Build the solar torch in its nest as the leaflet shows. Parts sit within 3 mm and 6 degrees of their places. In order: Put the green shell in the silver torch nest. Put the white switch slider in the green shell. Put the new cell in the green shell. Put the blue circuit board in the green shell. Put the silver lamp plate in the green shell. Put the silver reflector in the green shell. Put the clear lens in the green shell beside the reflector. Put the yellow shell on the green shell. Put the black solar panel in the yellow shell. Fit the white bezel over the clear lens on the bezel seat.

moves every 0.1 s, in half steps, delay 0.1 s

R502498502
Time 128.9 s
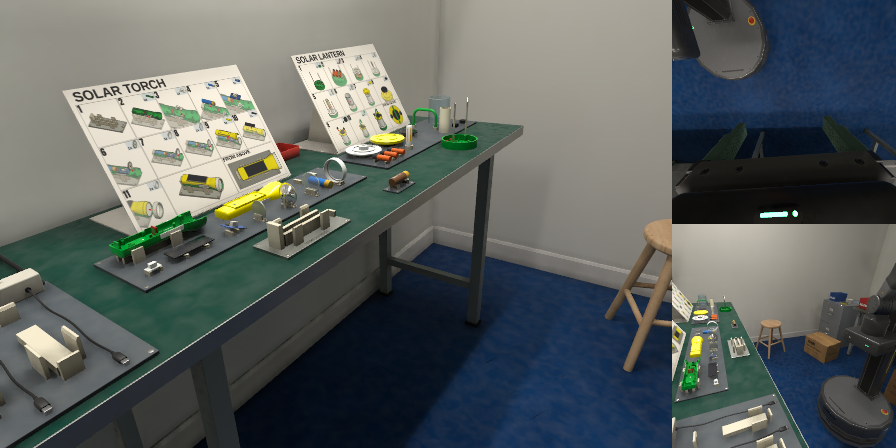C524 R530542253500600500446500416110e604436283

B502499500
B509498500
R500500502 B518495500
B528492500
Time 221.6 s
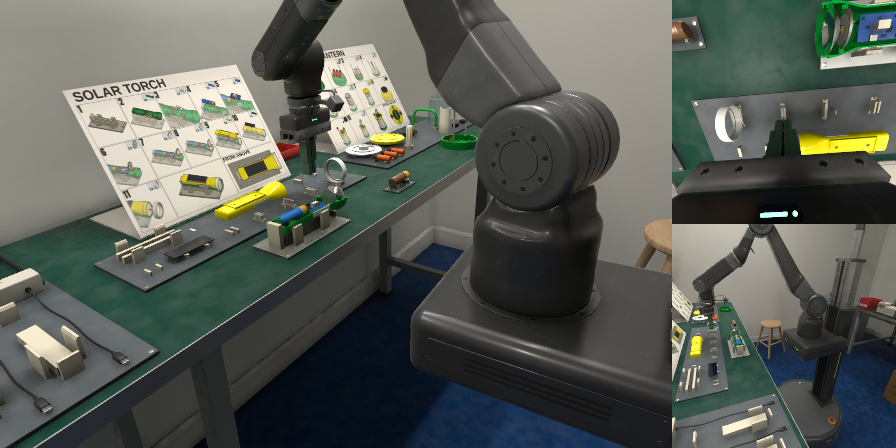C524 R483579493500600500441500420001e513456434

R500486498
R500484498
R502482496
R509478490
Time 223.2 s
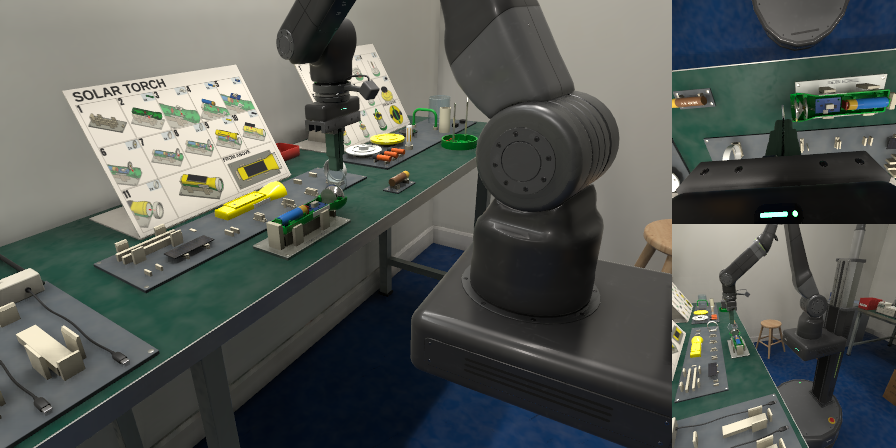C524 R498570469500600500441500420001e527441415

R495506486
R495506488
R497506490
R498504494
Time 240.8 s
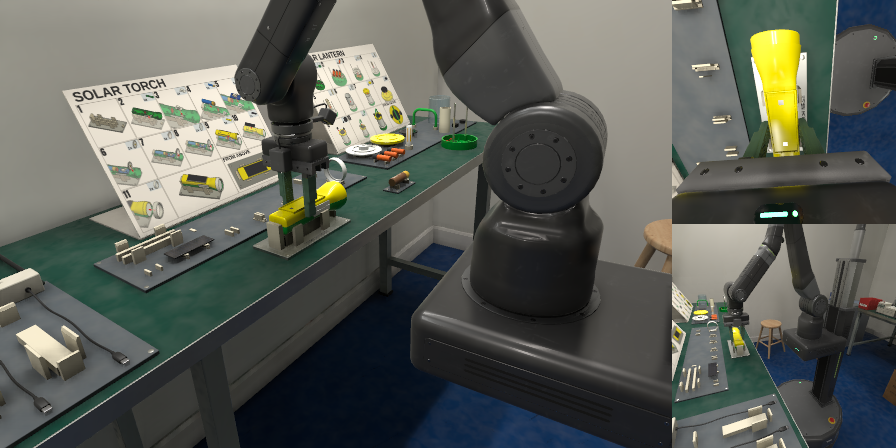C524 R481581444500600500581500441039e514444407

hold
hold
hold
hold
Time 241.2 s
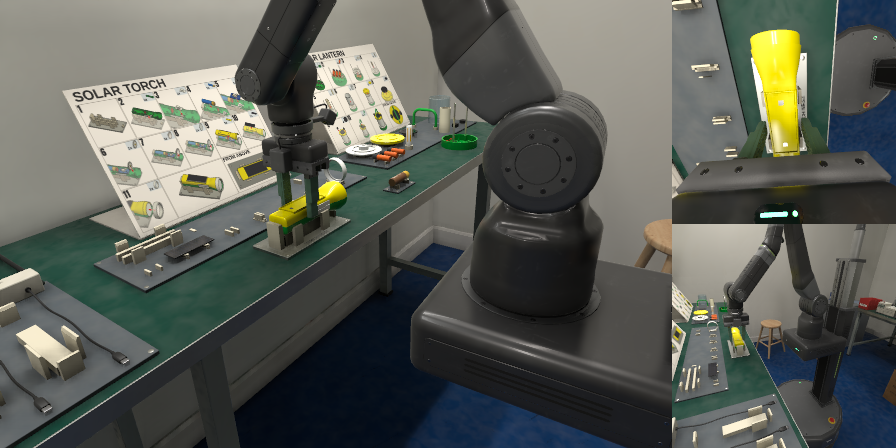C524 R481581445500600500581500441048e514444407

hold
R500492498
R500484498
R502480498
R502482500
R500482500
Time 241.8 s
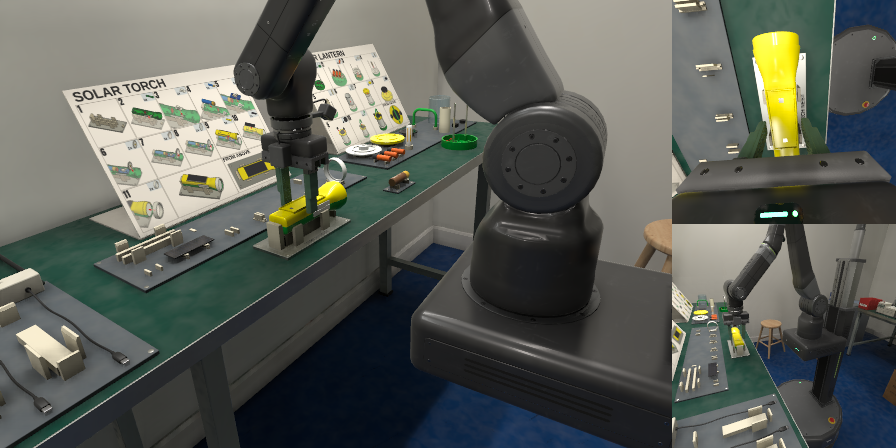C524 R481579444500600500581500441048e516443406

R496482498
R483482491
R465484484500502500500
R445492479
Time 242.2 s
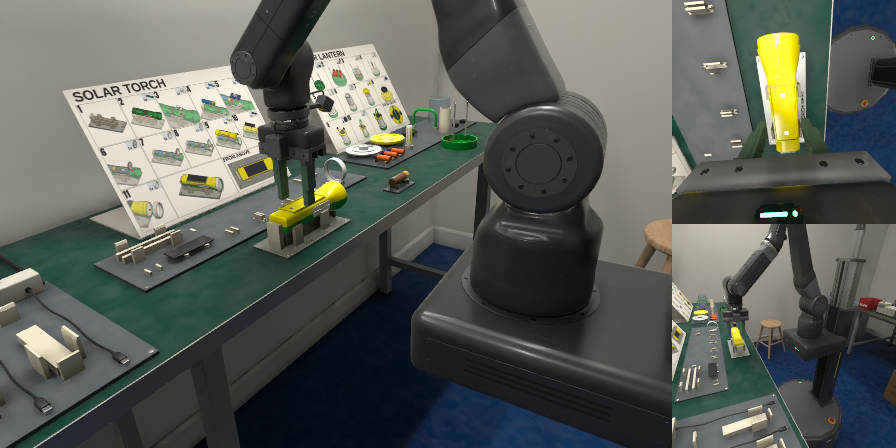C524 R478574443500600500581500441048e517442404

R431502478
R415506475
R405504474
R405506472
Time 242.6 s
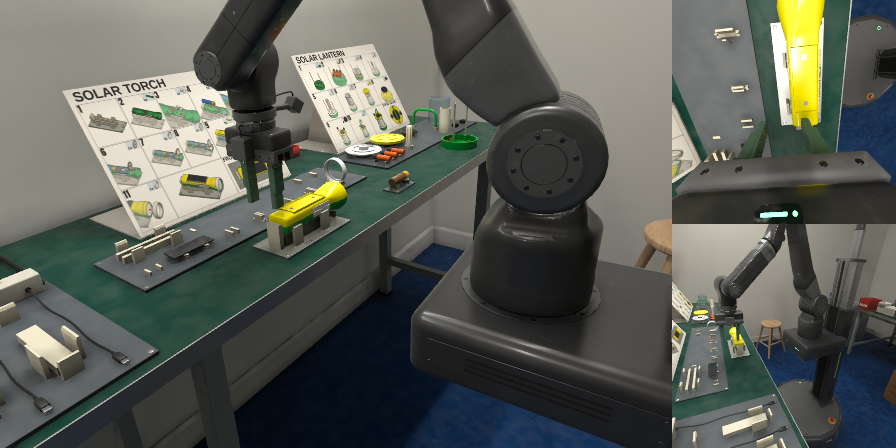C524 R465575439500600500580500441048e510445402

R409512473
R419514475
R431516480
R443522487
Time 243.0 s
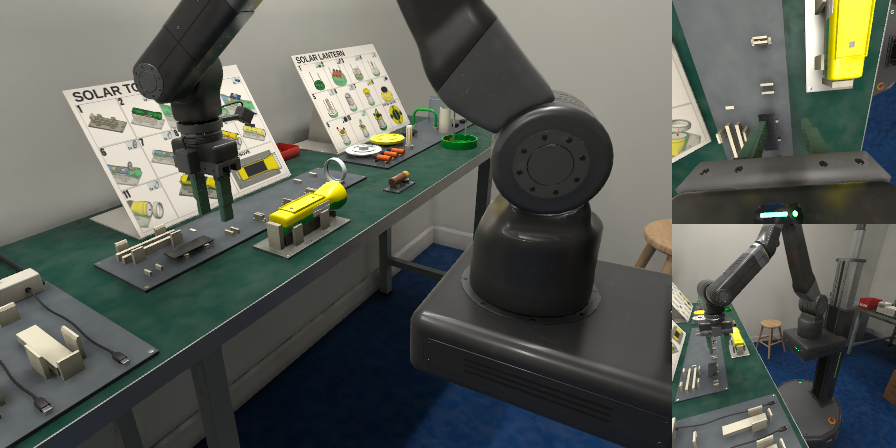C524 R443577433500600500580499441048e496453400

R454530491
R472530494
R488526497
R498522498
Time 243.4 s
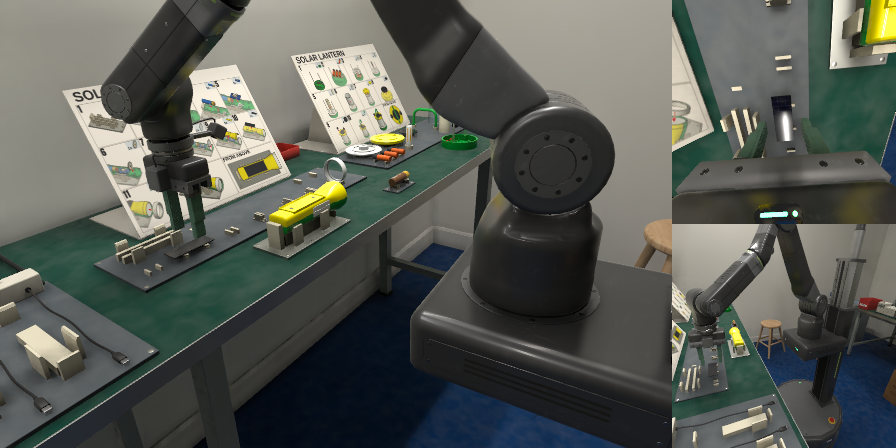C524 R434583431500600500580499441048e490458400

R500520498
R504516500
R504512502
R502510500
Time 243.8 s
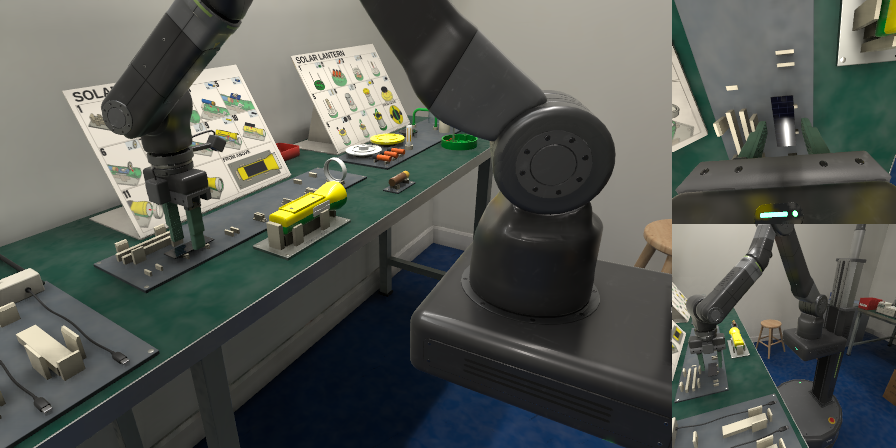C524 R434588431500600500580500441048e487460400

R502508498
hold
hold
hold
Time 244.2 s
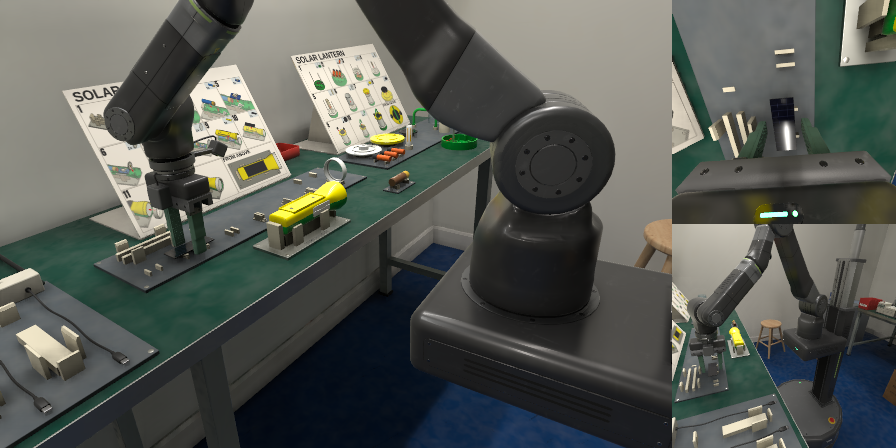C524 R434590431500600500580500441048e487461400

hold
hold
R502498502
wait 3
R502500500500500500495
hold
hold
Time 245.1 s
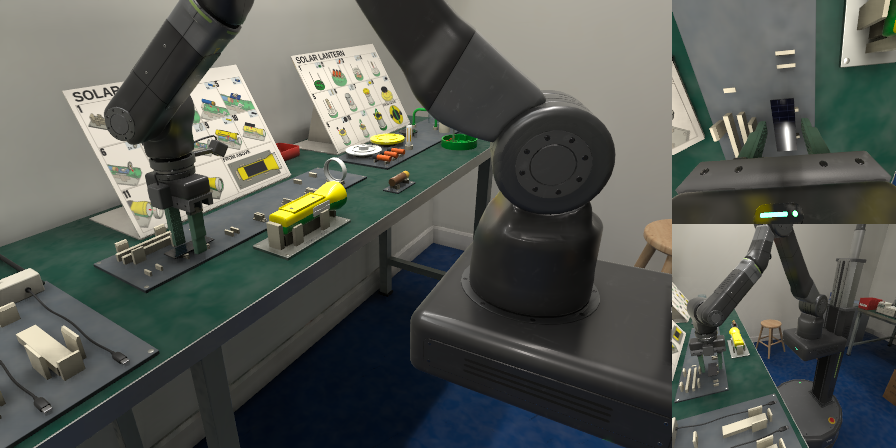C524 R434590431500600500580500441048e487461401

hold
R502498498500500500495
hold
R502498500500500500495
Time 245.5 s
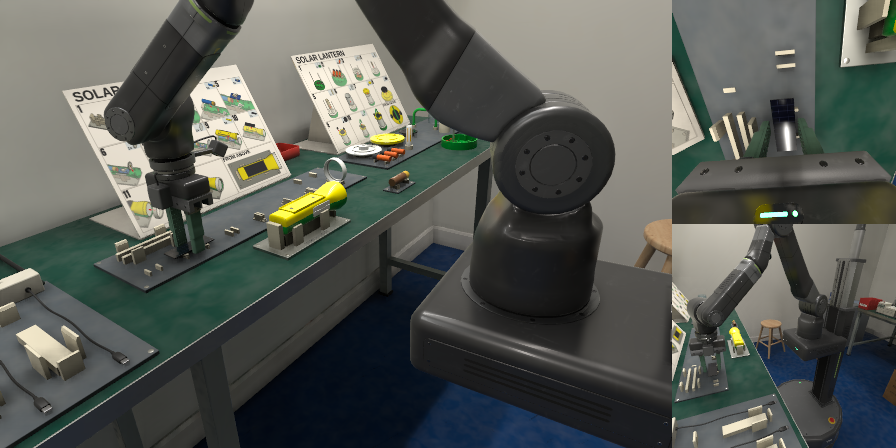C524 R434590431500600500580500441038e487461401

hold
R502498500500500500495
hold
R502498500500500500495
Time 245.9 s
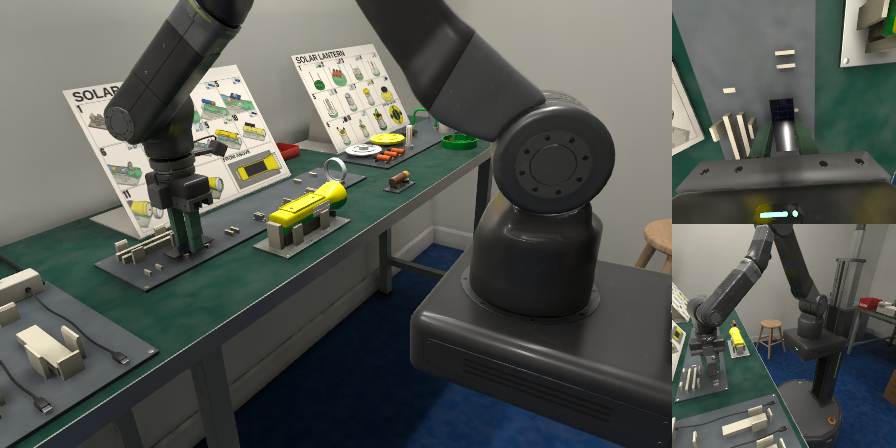C524 R434590431500600500580500441030e487461401

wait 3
R502496498
R502492498
R502488498
R502484500
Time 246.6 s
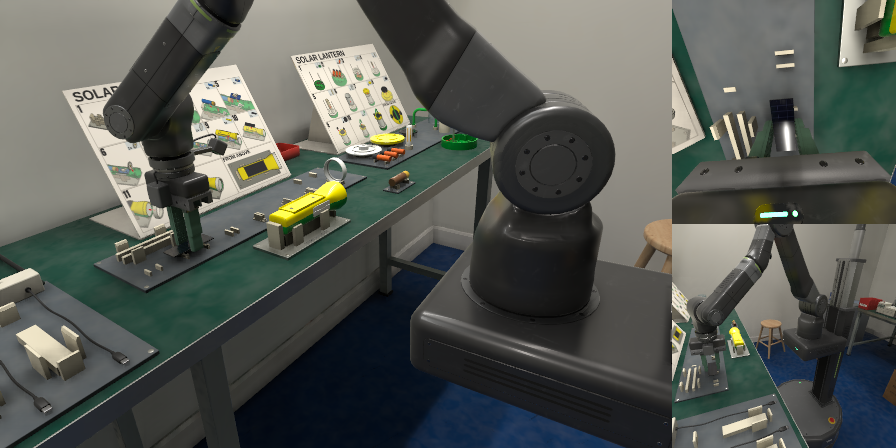C524 R434589431500600500580499441030e487461400

R504478502
R510470505
R518464507
R525462510
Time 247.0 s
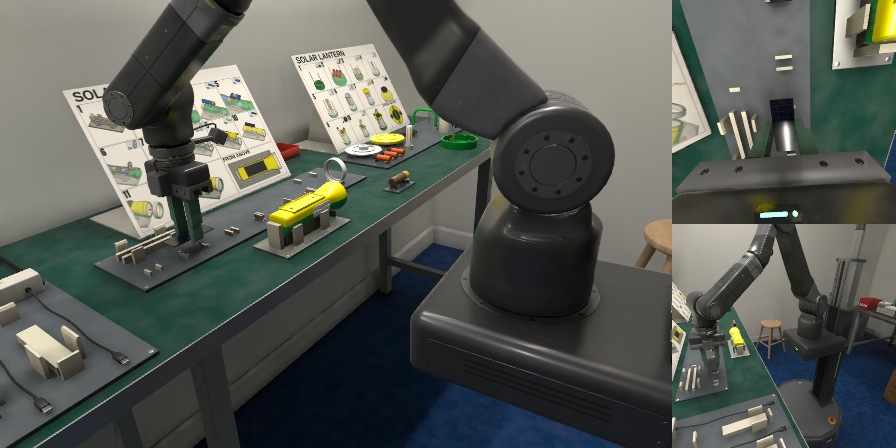C524 R436582432500600500580500441030e491457400

R537464512
R547468515
R561472516500498500500
R571476516
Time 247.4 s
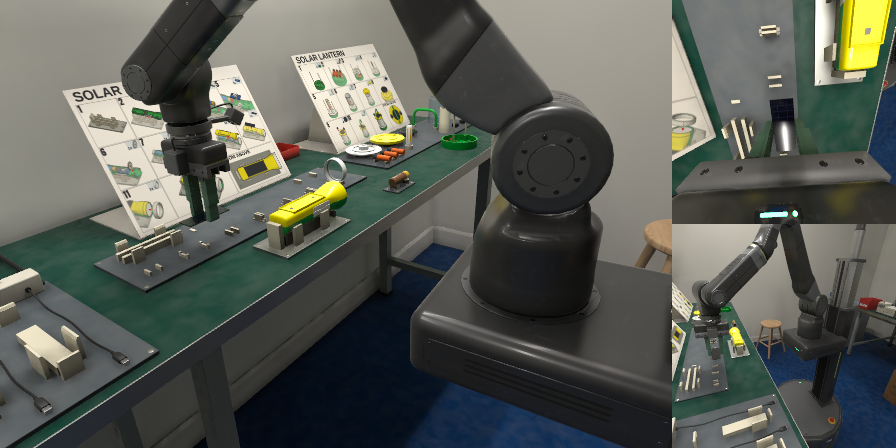C524 R444576434500600499581500441030e498452400

R579482521
R581488525
R583494527
R583496527
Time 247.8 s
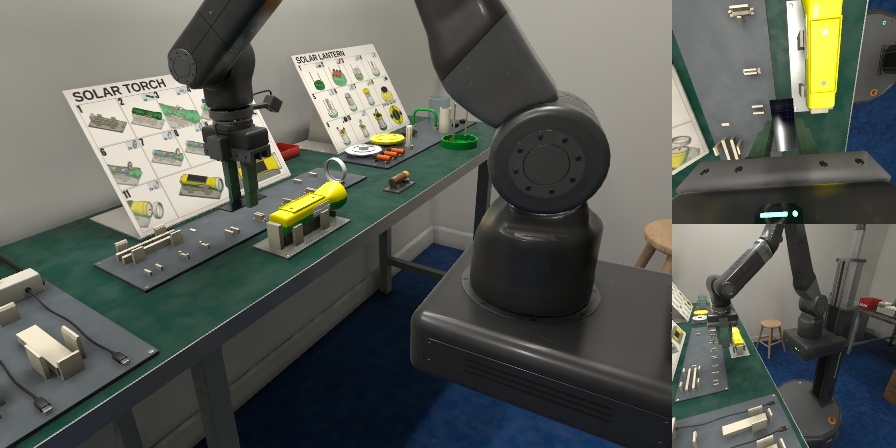C524 R460573439500600499581500441030e508446402

R577498525
R567496520
R555498515
R543502513
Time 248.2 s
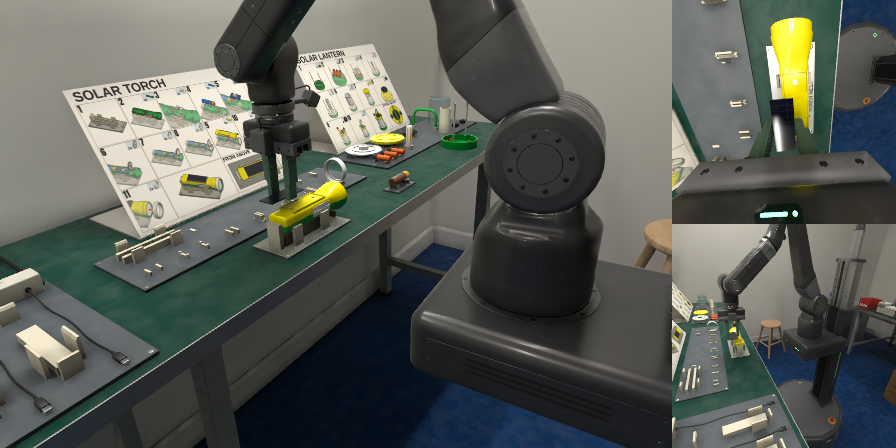C524 R476573444500600499581500441030e516442404

R531506510
R524508507
R514508505
R508508502
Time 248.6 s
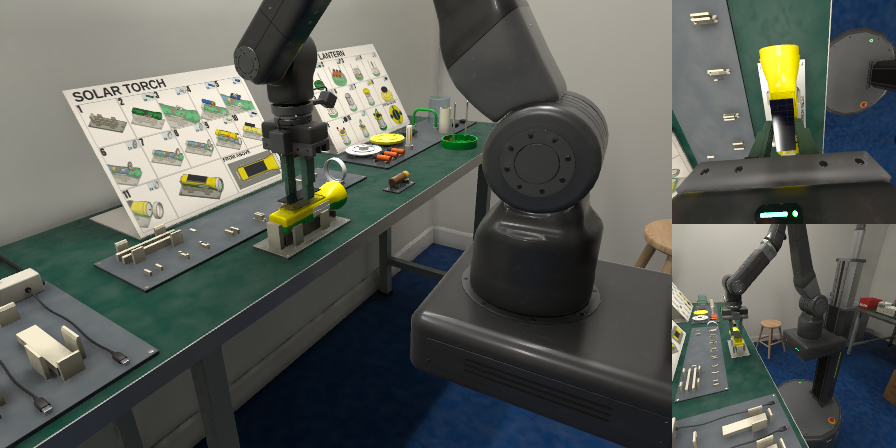C524 R482575447500600499581500441030e519441406

R504506498
R502506498
R502506498
R504506498
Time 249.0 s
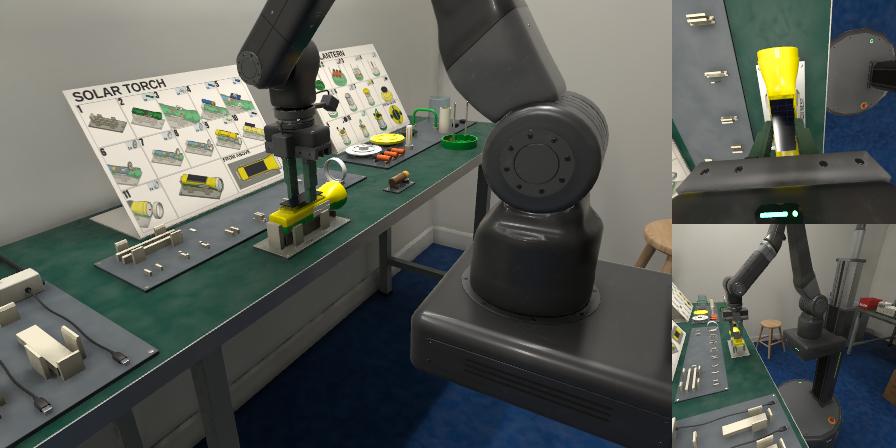C524 R483576447500600500581500441030e518442406

hold
hold
R500500500
hold
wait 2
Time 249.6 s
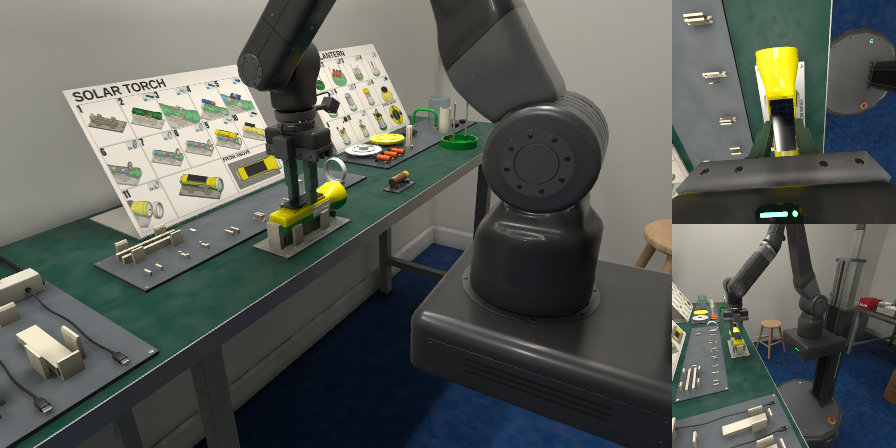C524 R483577447500600499581500441030e518442407

hold
R500500502
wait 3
R502502498502500500515
R502502498502500500505
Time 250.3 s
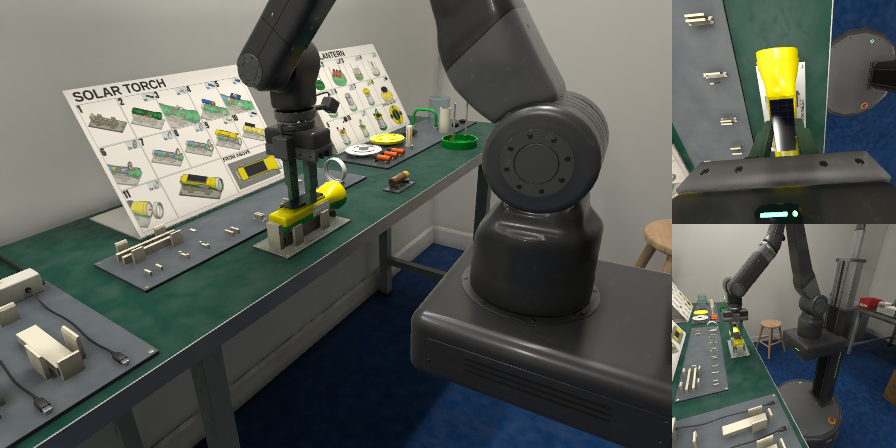C524 R483577447500600500581500441030e518442407

hold
hold
hold
hold
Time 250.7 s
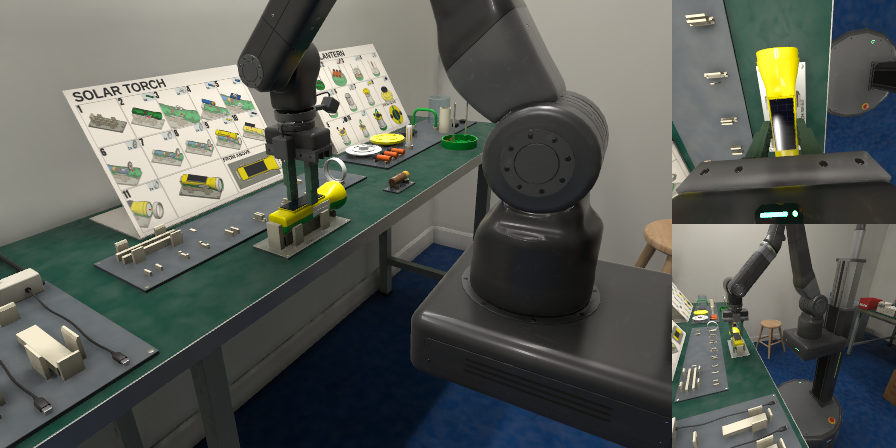C524 R483577447500600500581500441035e518442407

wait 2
R500496498
R500494498
R500490498
R500490498
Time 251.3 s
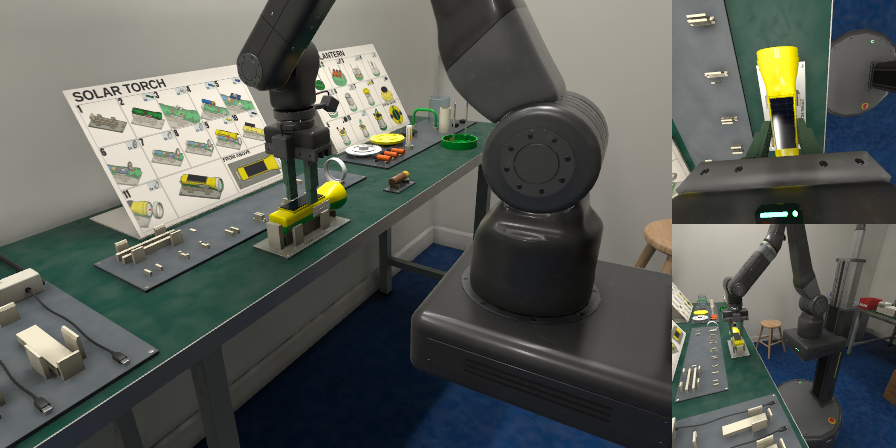C524 R482576447500600500581500441035e518442406

hold
hold
hold
R502498500500500500495
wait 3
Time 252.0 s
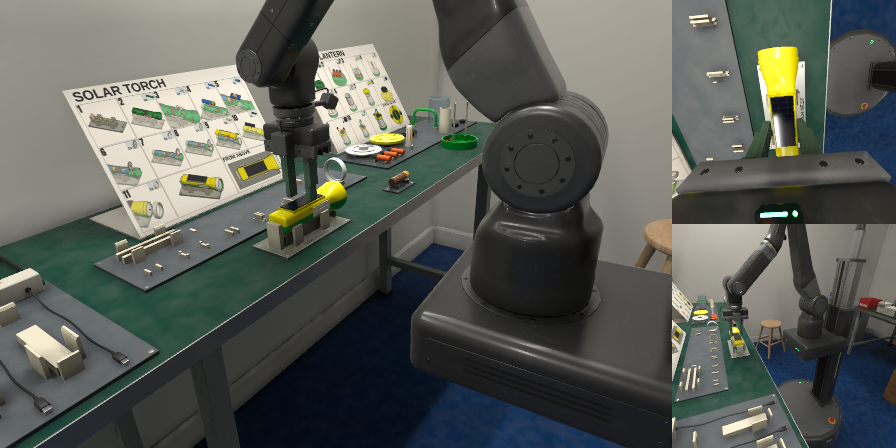C524 R482575447500600500581500441034e519441406

R502498500500500500495
hold
R502500498500500502495
hold
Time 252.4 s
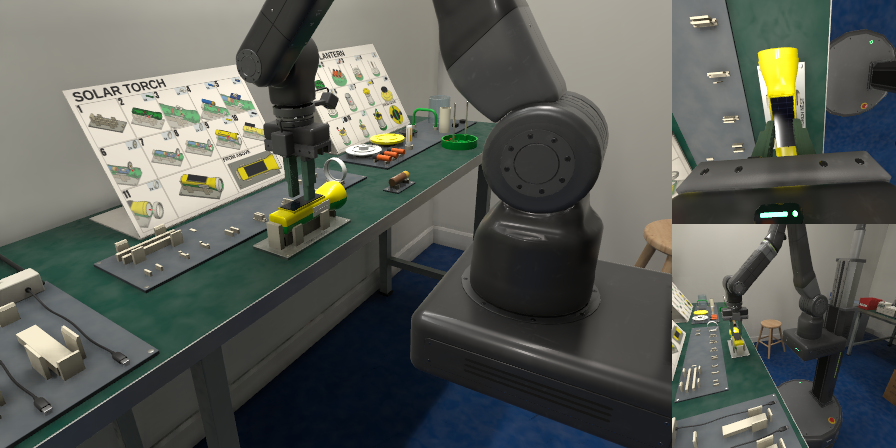C524 R483575447500600500581500441025e519441406

R502498500500500500495
R500498500
R500500498500500500495
hold
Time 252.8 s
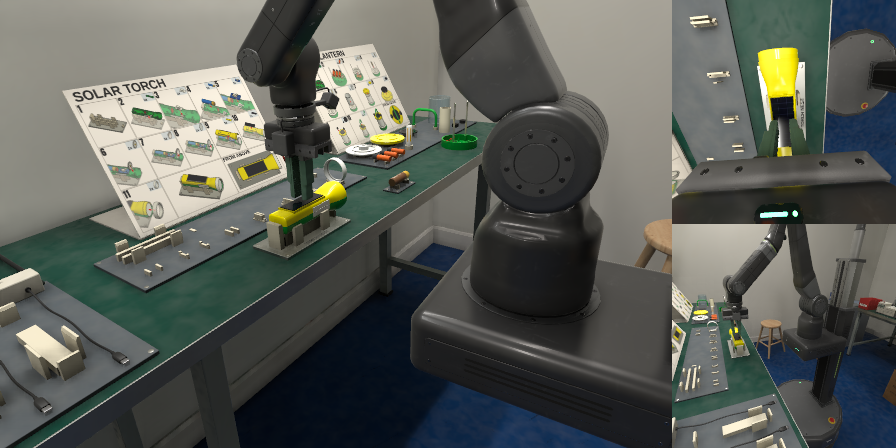C524 R483575447500600500581500441015e519441406

R502498498500500500497
R502498500
R502498500500500500497
hold
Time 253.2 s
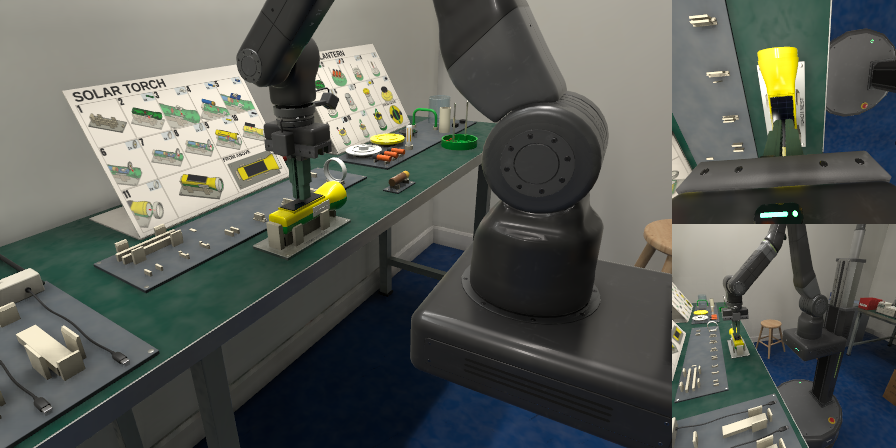C524 R483575447500600500581500441004e519441406

hold
hold
R502502498
hold
hold
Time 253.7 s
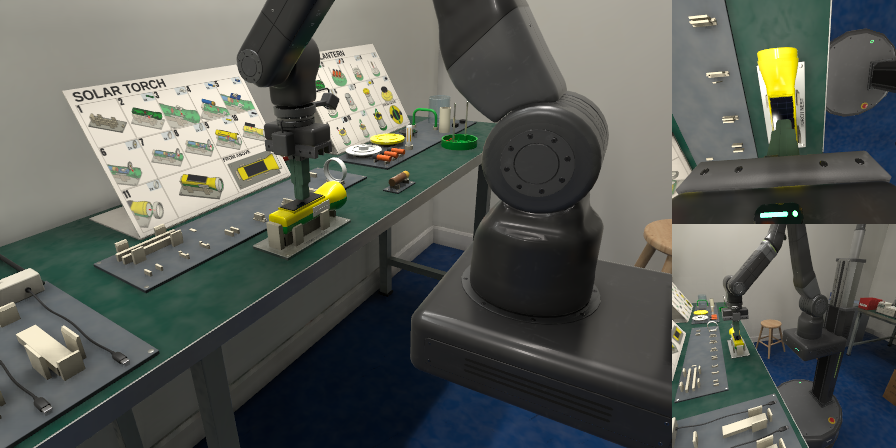C524 R483575447500600500581500441000e519441406

R500502500
hold
R502502500
R502502498
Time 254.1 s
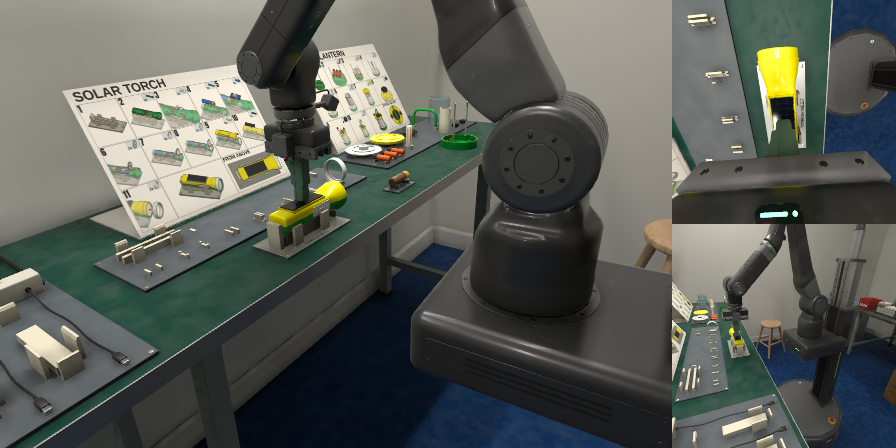C524 R483576447500600500581500441000e518442406

R500504498
R500504500
R502504500
R502504500
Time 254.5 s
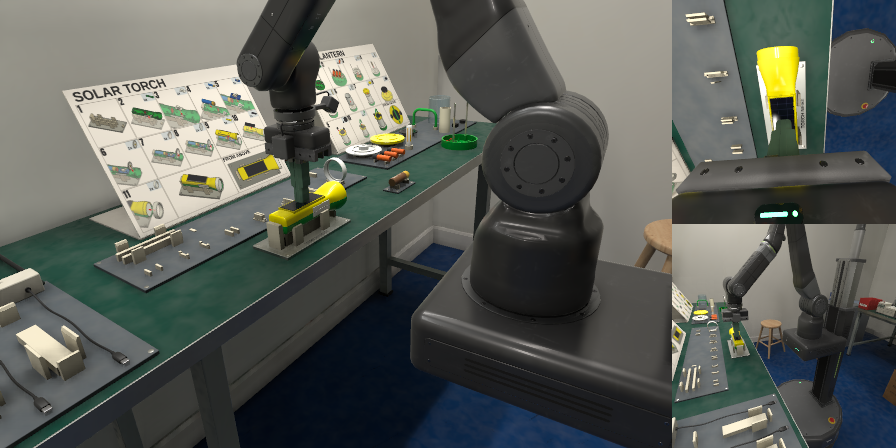C524 R483576447500600500581500441000e518442406

hold
R502506500
hold
R502508500
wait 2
R502498500
R502490500
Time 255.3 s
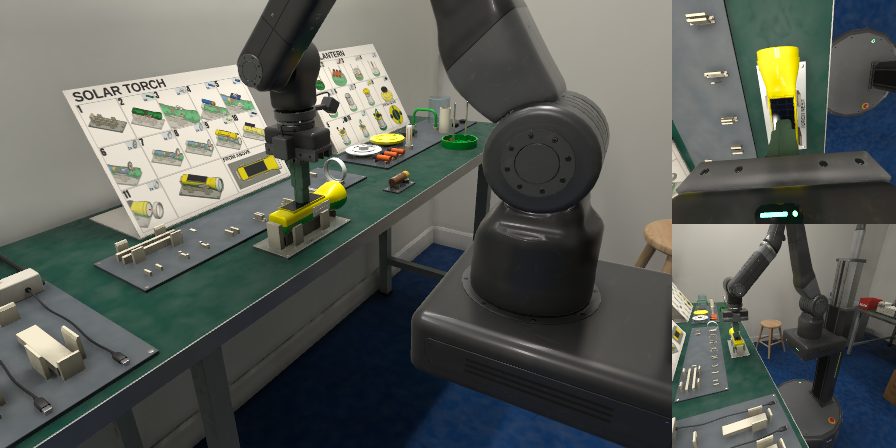C524 R483577447500600500581500441000e518442407

R502482498
R502478498
R500484498
R500494500
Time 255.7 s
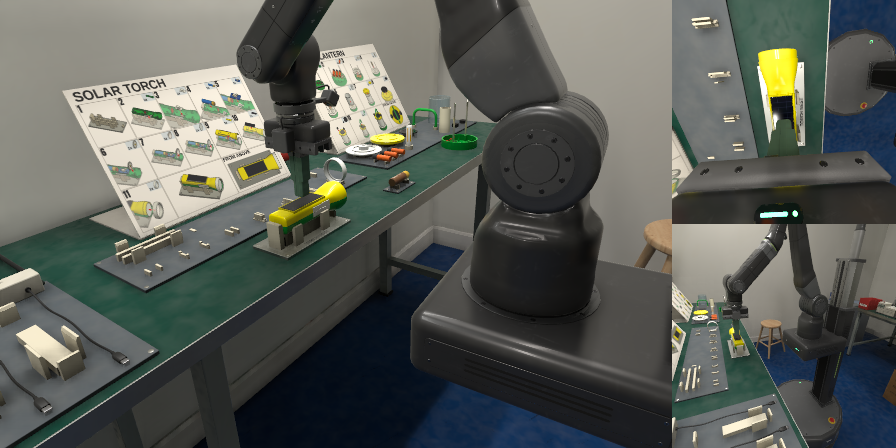C524 R483573447500600500581500441000e520441405

hold
hold
R502494508500500500540
R503490516500500500540
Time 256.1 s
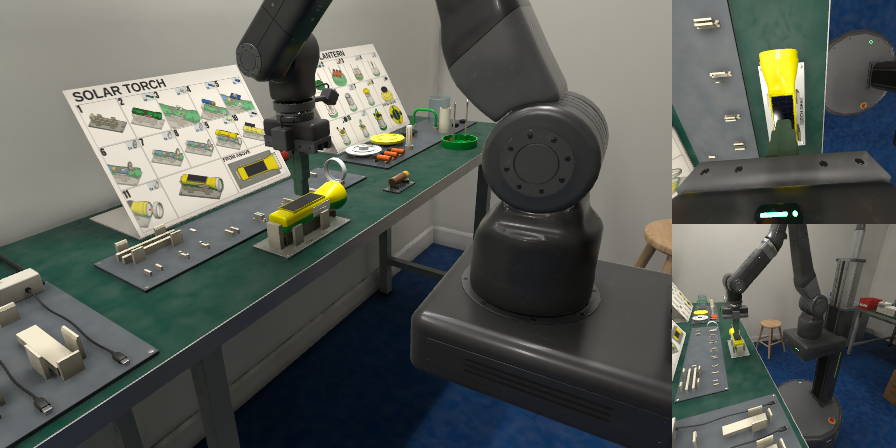C524 R483573447500600500581500441000e520441405

R506490526500500500540
R508492533500500500540
R507494543500500500540
R509496553500500500540
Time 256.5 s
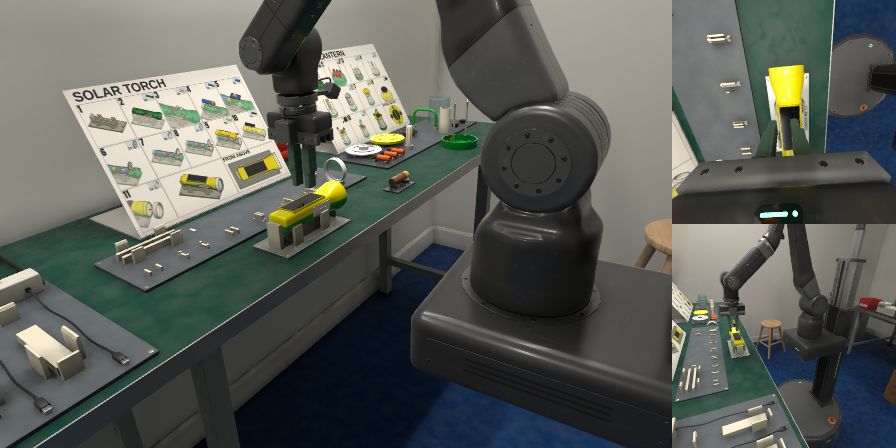C524 R484571453500600500581500441029e521441407

R514496567500500500537
R519496583
R524500600
R528504610502502500500
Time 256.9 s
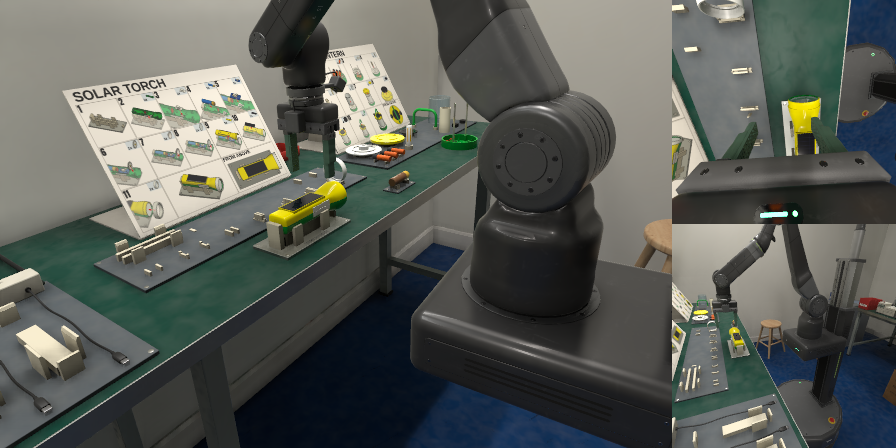C524 R487570470500600499581500441076e521443415

R527506612
R524504608
R520502597
R519500585
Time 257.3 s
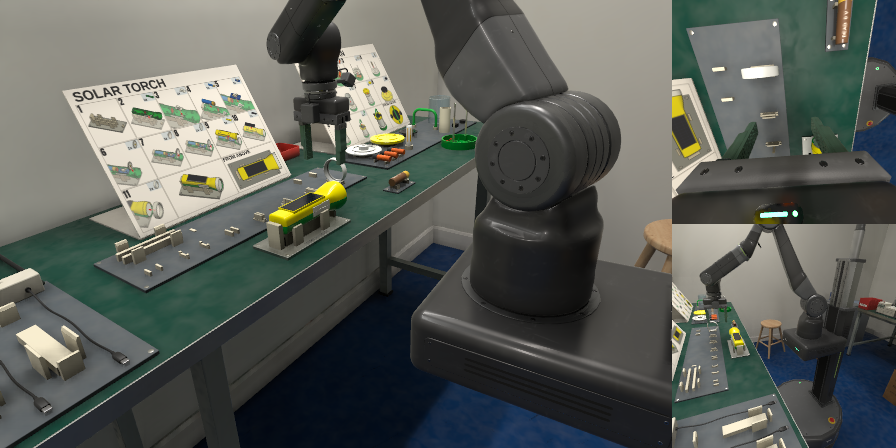C524 R492572496500600499581500441076e520452433

R518506573
R516516563
R513526545
R510532527
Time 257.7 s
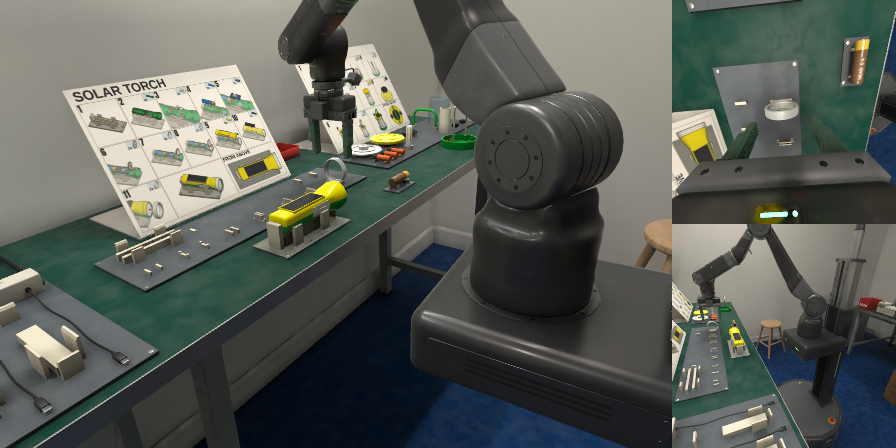C524 R496575510500600499581500441076e520458442

R507536512
R506536506
R504532500
R502526496
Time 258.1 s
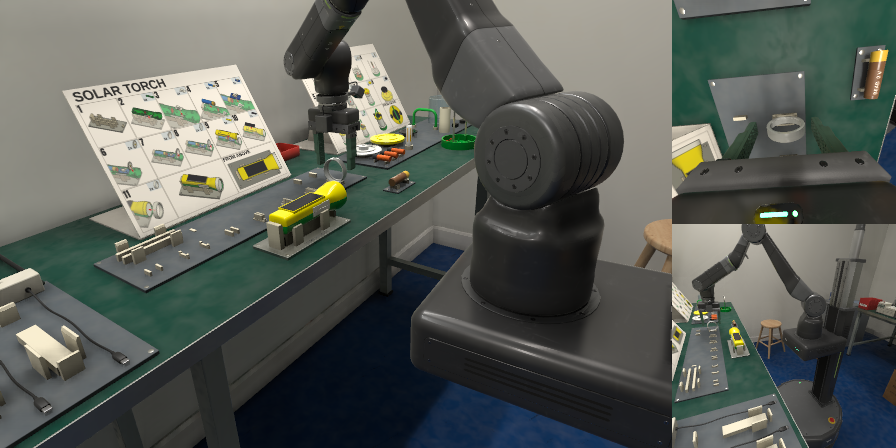C524 R497582513500600500581500441076e519462446

R502520496
R502516496
R502514496
R500510496
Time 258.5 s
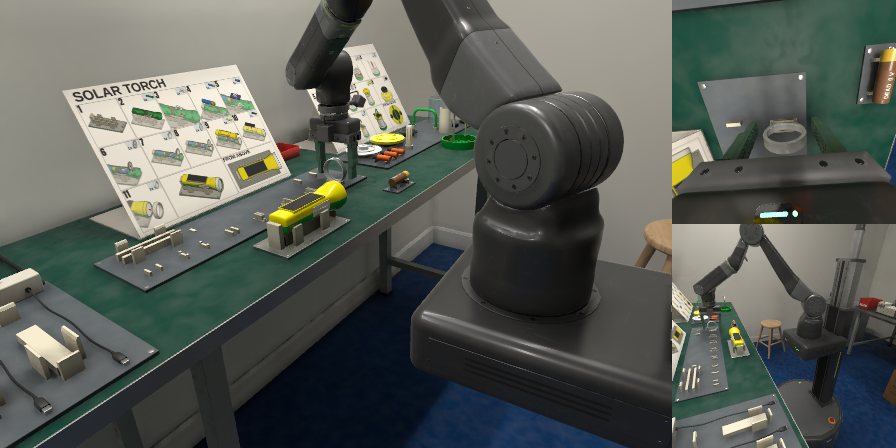C524 R497588512500600500581500441076e518464448

hold
R500500496
hold
R500498498
hold
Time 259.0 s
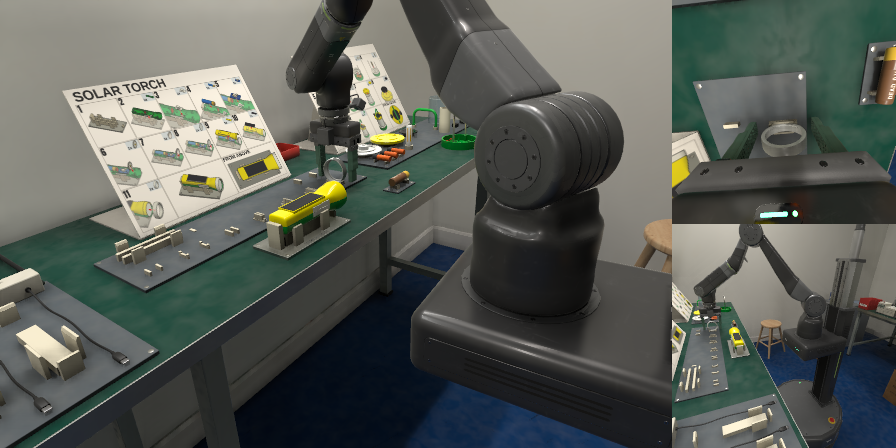C524 R497588512500600500581500441076e518465448

hold
hold
R498498496
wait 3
R502498498500500500460
R502498498500500500460
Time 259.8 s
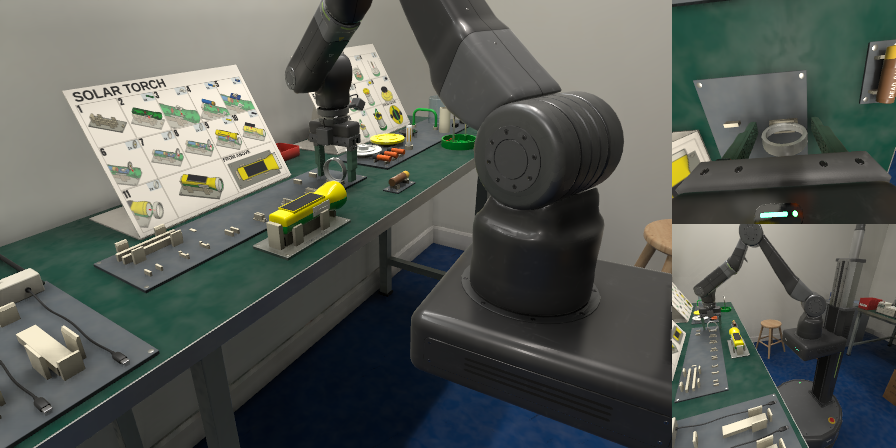C524 R497588512500600500581500441076e517465448

R500498498500500500460
R500498498500500500460
R500498498500500500490
R500498498500500500490
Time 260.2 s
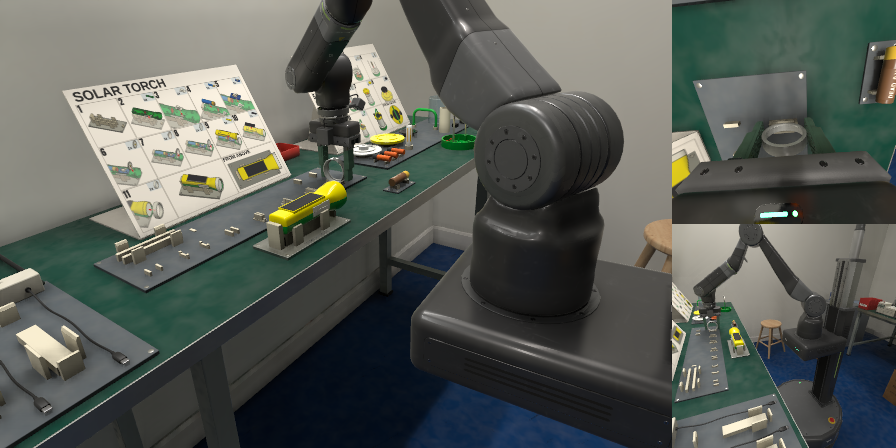C524 R497588512500600500581500441057e517465448

R500498498500500500490
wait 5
R500496496
R500492498
R500490498
R502486496
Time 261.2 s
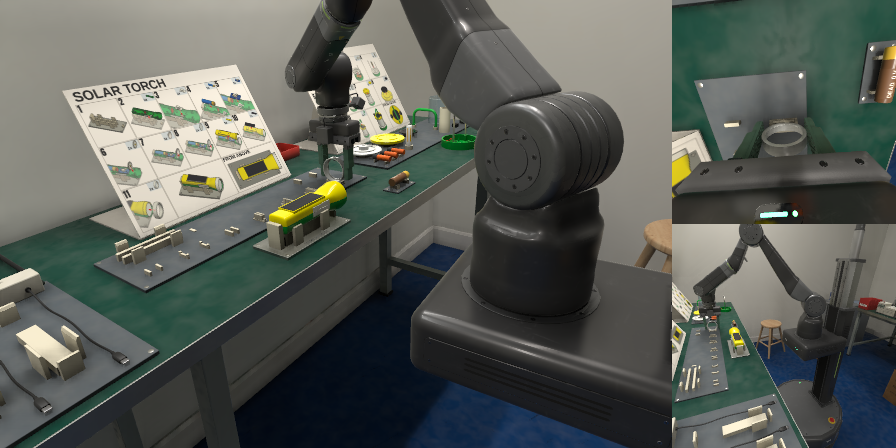C524 R497587512500600500581500441057e518464448

R502482492
R505482486
R509484477
R517486457
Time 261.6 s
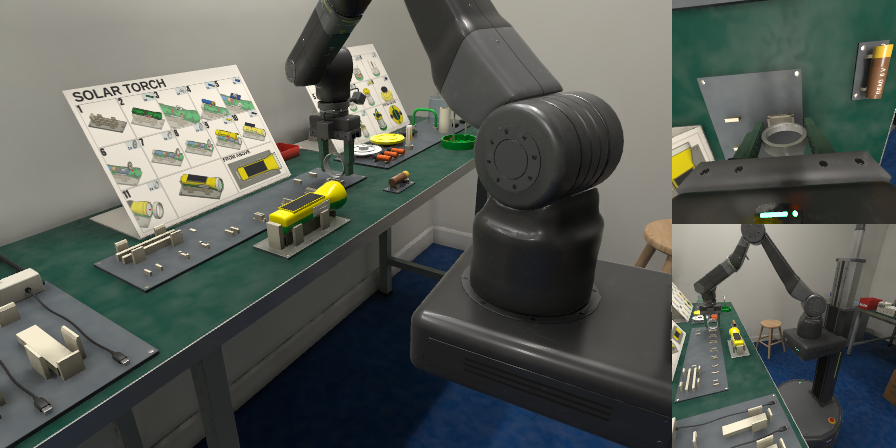C524 R498584510500600500581500441057e519462446

R524490439500498500500
R522496433
R518500431
R512504429
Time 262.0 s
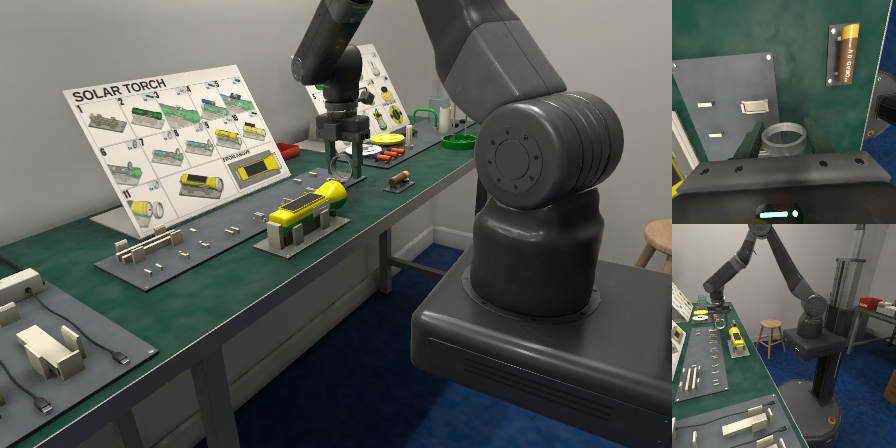C524 R502583498500600500581500441057e521456440

R508504426
R504506428
R498506434
R495506446
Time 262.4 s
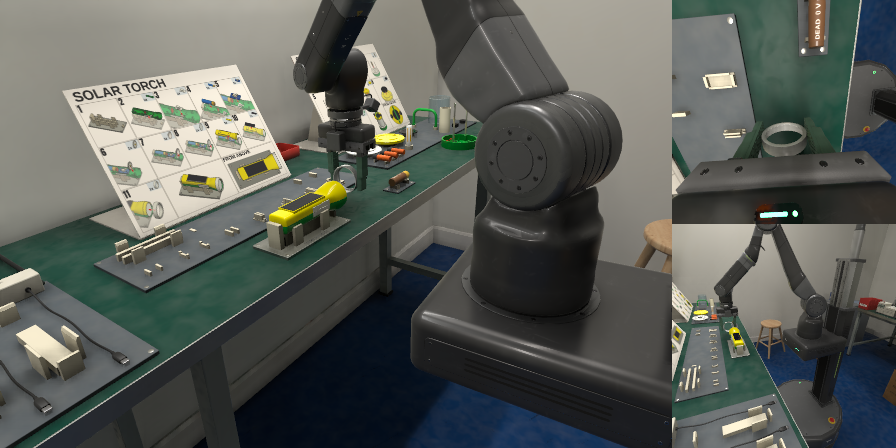C524 R503585483500600500581500441057e522451432

R493506455
R492504463
R492502471
R491502479
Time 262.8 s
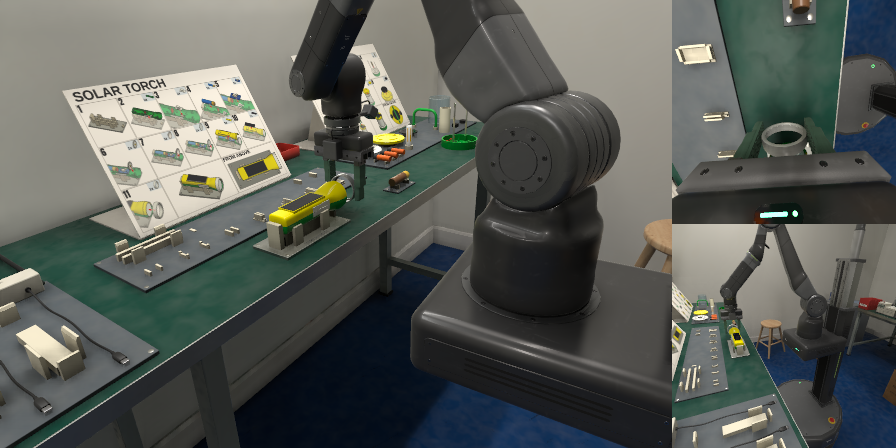C524 R502586474500600500581500441057e520449428

R491500483
R493498488
R495498490
R496500492
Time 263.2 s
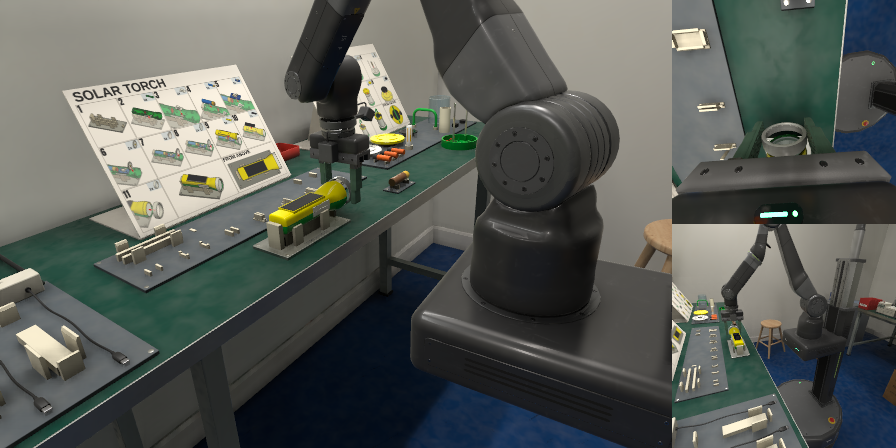C524 R500586471500600500581500441057e519449426

R496500494
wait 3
R502498498
hold
R504498496
